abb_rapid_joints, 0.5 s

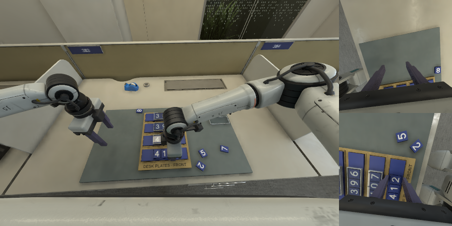R joints 86 14 -110 111 -102 72 7, 323 -13 50, 0 0 -100, -100 -5 0, 49. L joints 80 66 -90 121 -98 84 -34, 377 279 119, 0 0 -100, 100 0 0, 75. Torso joints 360. Base. Head 0 52. Camera 145 0 572, 61 0 -79, 0 -100 0
T_ROB_R: MoveAbsJ [85.9,13.8,-110.2,111.3,-101.7,71.7,7.2], vmax, fine, tool0;
T_ROB_R: g_MoveTo 49.4;
T_ROB_L: MoveAbsJ [79.6,65.6,-89.5,121.1,-98.1,84.4,-33.9], vmax, fine, tool0;
T_ROB_L: g_MoveTo 75.4;
Set_torso [360.4];
Set_base [0.0,0.0,0.0];
Set_head [0.1,52.1];

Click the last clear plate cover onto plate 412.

T_ROB_R: MoveAbsJ [89.4,22.8,-108.9,112.6,-98.0,72.5,-1.8], vmax, fine, tool0;
T_ROB_R: g_MoveTo 55.4;
Set_base [-0.1,0.0,0.0];
